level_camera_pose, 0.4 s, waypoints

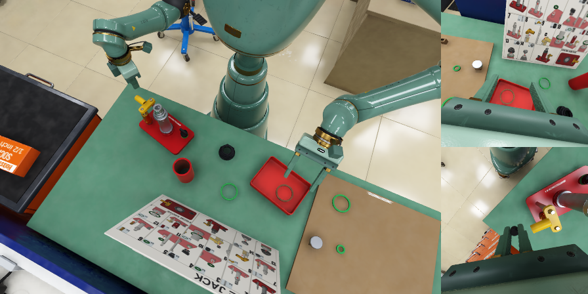R -292 714 520, 0 100 0, 57 0 -82, 15. L 226 674 169, -38 67 -64, -86 0 51, 67. Base. Camera 853, 1 93 37, 100 -1 0
R427679380500600500557500418015 L557668292462567436414500551067 B500500500

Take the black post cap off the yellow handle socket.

R420697386500600500580500440009 L557669292
